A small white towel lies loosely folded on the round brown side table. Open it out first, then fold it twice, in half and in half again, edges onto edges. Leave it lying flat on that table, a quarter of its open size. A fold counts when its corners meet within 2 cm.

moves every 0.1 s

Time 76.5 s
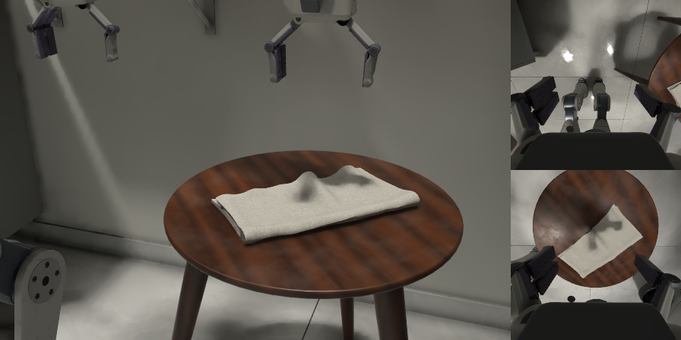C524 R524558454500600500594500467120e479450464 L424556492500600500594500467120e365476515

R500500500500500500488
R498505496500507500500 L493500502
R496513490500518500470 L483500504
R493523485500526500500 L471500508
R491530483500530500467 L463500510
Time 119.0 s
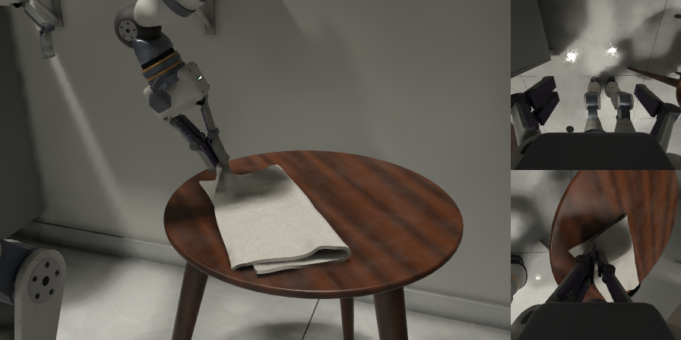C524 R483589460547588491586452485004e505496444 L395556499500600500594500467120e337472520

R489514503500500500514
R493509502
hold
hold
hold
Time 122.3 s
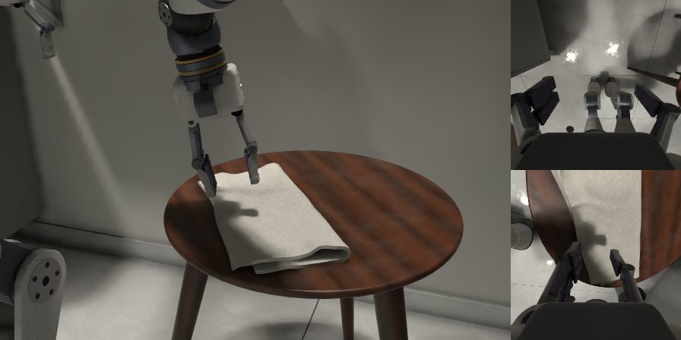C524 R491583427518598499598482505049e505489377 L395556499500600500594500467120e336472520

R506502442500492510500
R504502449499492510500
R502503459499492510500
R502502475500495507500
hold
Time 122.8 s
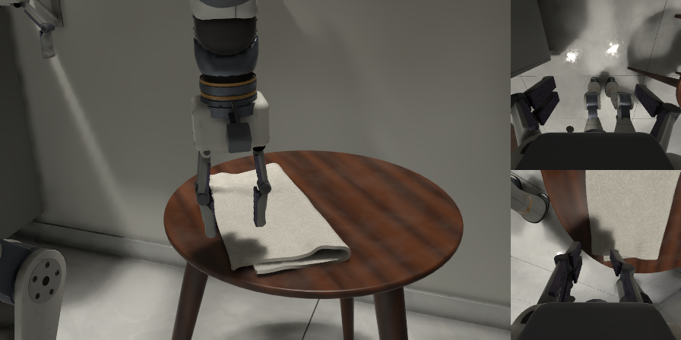C524 R493585404500600501598500518049e490478358 L395556499500600500594500467120e337472520

R500500497
R500500500
hold
R498506500500500498500
R495515499500500497495
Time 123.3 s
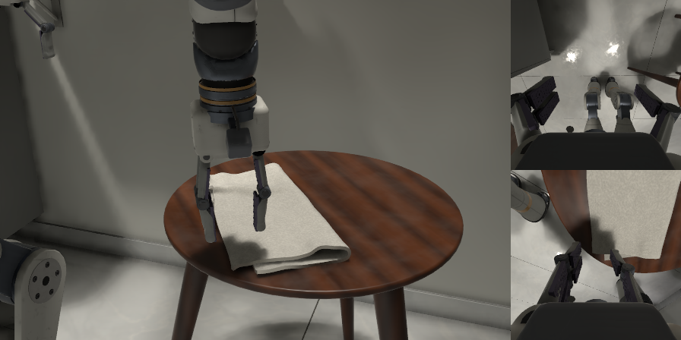C524 R493586403502600500598498518049e489478358 L395556499500600500594500467120e337472520

R495521498500500496500
R497522499501500495500
R499519500
R499514500
R500507499
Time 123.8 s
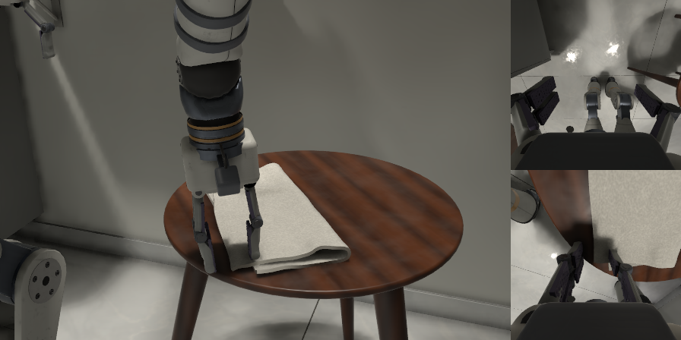C524 R492596403507600501598493518044e492486359 L395556499500600500594500467120e337472520

R500502500500500500500
hold
R500501500500500500493
hold
hold
hold
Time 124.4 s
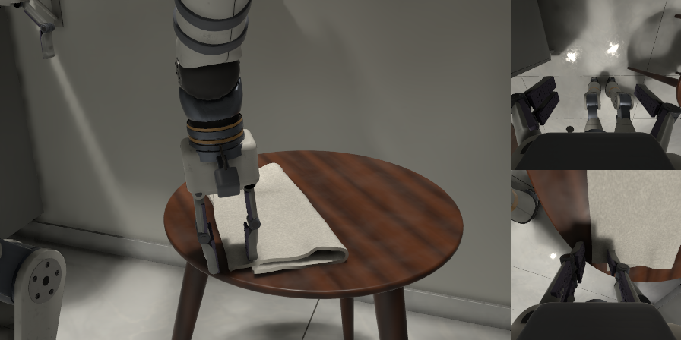C524 R492596403507600502598493518037e492486359 L395556499500600500594500467120e337472520

hold
hold
R500501500500500500493
R501501500
R503501500500500501493
R504501500
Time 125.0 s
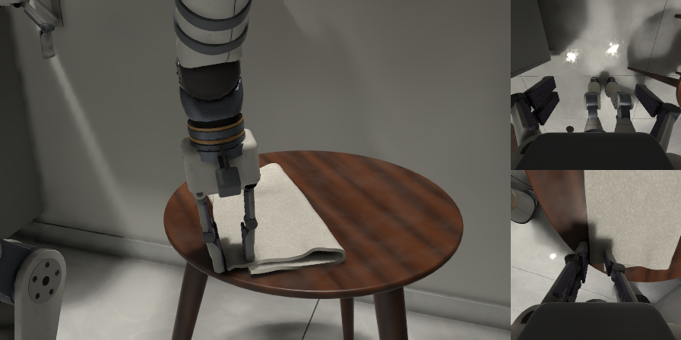C524 R493596403507600502598492518023e492486359 L395556499500600500594500467120e337472520

R504502500500500501490
R505502501500500500490
R504501501499500500495
R505501501
R505500501500500500495
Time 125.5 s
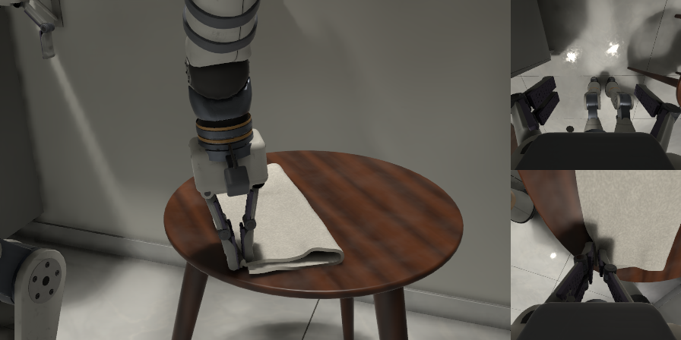C524 R495596403507600501598493518007e493486361 L395556499500600500594500467120e337472520

R505500501
R504500500
hold
R501500500
hold
hold
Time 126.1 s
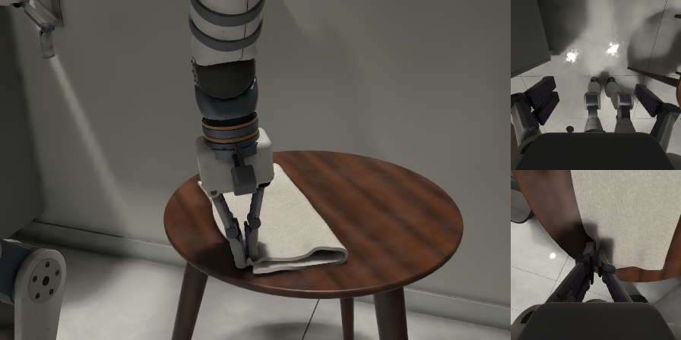C524 R496596404507600501598493518004e493485361 L395556499500600500594500467120e337472520

R502491501500499500500
R505482502500498499500
R510474505500497498500
R515471508501497498500
R520471512501497498500
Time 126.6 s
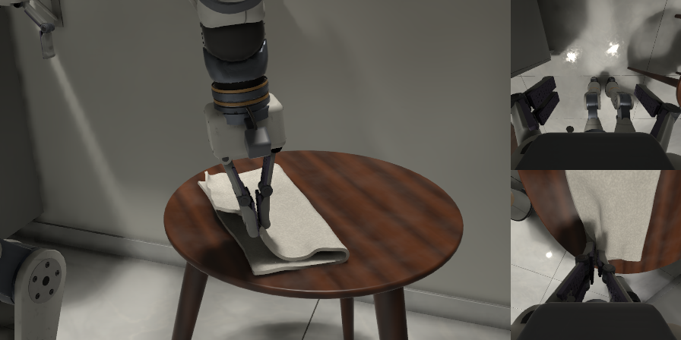C524 R501584406509600502597490522004e491479358 L395556499500600500594500467120e337472520

R525473515501497497500
R528478517500496497500
R529484517500496497500
R526490515500497498500
R521493512501498498500
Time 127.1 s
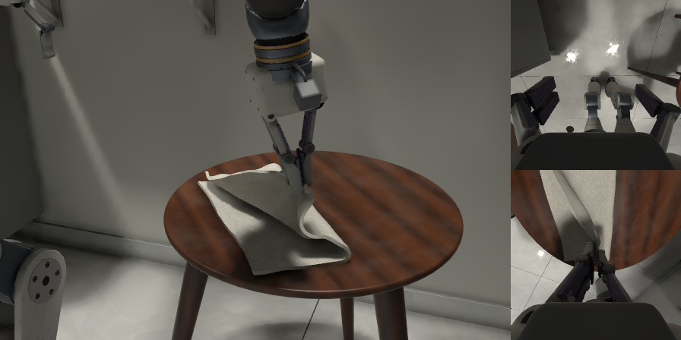C524 R515575414513599503595487527004e493476361 L395556499500600500594500467120e337472520

R512496507501498498500
hold
hold
hold
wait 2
R511496506
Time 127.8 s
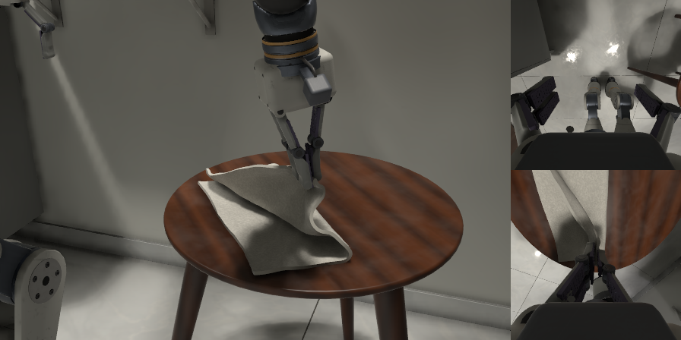C524 R516575415514599504595485528004e493476362 L395556499500600500594500467120e337472520

R521493513
R525495517
R523500517
R515501511
hold
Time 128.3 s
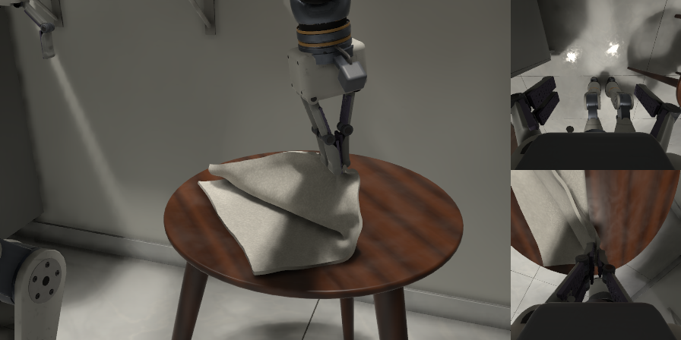C524 R527573423514599504595486528004e499479368 L395556499500600500594500467120e337472520

hold
hold
hold
hold
hold
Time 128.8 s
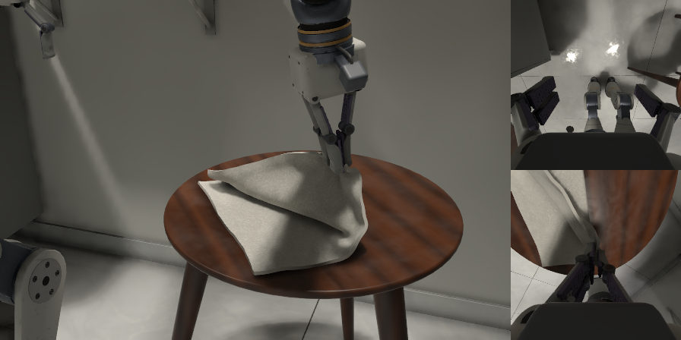C524 R527573423514599504595485528004e499478368 L395556499500600500594500467120e337472520

hold
hold
hold
R494503495500500499500
R487506489501500497500
